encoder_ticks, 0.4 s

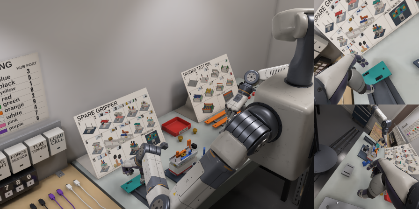R joints 61 75 -84 109 111 -52 -67, 415 -285 168, 0 0 -100, 9 100 0, 48, tips 15 4 124, 15 90 125, 6 44 74, -10 40 66, -21 39 60. L joints 20 36 -39 96 16 -61 41, 557 226 48, 0 1 -100, -100 0 0, 67, tips 15 -6 124, 24 -88 125, 6 -88 125, -9 -40 66, -22 -39 59. Torso joints 817. Base. Camera -325 947 1059, 63 -60 -50, -69 -72 0
2741,2905,1095,3285,3316,1460,1282,48,15,4,124,15,90,125,6,44,74,-10,40,66,-21,39,60,2275,2453,1604,3144,2231,1356,2516,67,15,-6,124,24,-88,125,6,-88,125,-9,-40,66,-22,-39,59,817,0,0,2048

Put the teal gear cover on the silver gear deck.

2740,2905,1095,3285,3316,1460,1282,48,15,3,124,15,90,125,6,44,73,-10,40,66,-21,39,60,2264,2438,1598,3104,2212,1394,2516,67,15,-6,124,24,-88,125,6,-89,125,-10,-40,66,-22,-39,59,817,0,0,2048
